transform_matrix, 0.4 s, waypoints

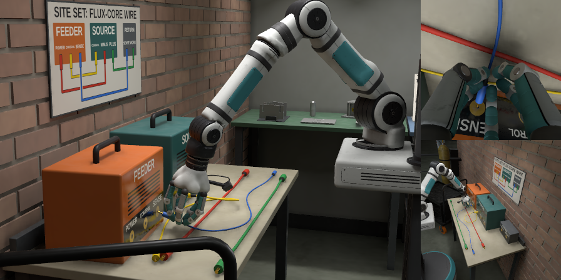R 560 316 840, 27 2 -96, 53 83 16, 18, tips 0 -16 147, 16 -5 147, 10 13 147, -10 16 148, -19 -7 147. Base. Camera 58 1760 1359, 27 -94 -20, -96 -28 1
matrix: -0.804 0.532 0.266 0.560 0.556 0.831 0.017 0.316 -0.212 0.161 -0.964 0.840; gripper: 0.018; thumb: 0.000 -0.016 0.147; index: 0.016 -0.005 0.147; middle: 0.010 0.013 0.147; ring: -0.010 0.016 0.148; little: -0.019 -0.007 0.147
base: 0.000 0.000 0.000

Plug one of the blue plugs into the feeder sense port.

matrix: -0.811 0.538 0.228 0.560 0.554 0.832 0.009 0.314 -0.185 0.134 -0.974 0.843; gripper: 0.003; thumb: 0.000 -0.009 0.146; index: 0.009 -0.003 0.145; middle: 0.005 0.007 0.145; ring: -0.006 0.008 0.145; little: -0.016 -0.005 0.146
